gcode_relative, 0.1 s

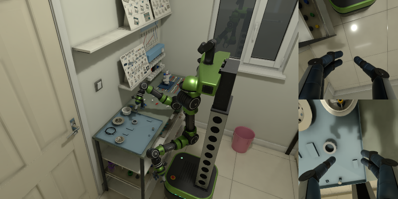R 558 44 890, -1 0 -100, -10 -99 0, 61, tips 0 -40 146, 12 39 146, -12 38 147. L 160 478 675, 0 0 -100, -94 35 0, 26, tips 0 22 146, 12 -21 146, -12 -21 146. Base. Camera -166 1298 1980, 37 -74 -56, -89 -45 0

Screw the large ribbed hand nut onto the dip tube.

T1 G91 G1 X2.8 Y14.1 Z-8.5 A-0.2 B-0.1 C1.1 S61.7
T2 G91 G1 X0.0 Y0.0 Z0.0 A0.0 B0.0 C0.0 S26.1
